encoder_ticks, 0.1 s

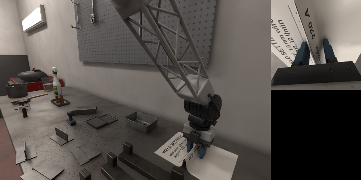R joints 15 10 22 103 -1 45 -12, 752 -190 915, 0 -1 -100, -3 -100 1, 36. Camera 266 -311 1266, 72 65 -24, 67 -74 0
2213,2166,2301,3218,2042,2557,1909,36

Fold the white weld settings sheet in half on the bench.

2213,2163,2298,3218,2043,2563,1909,26
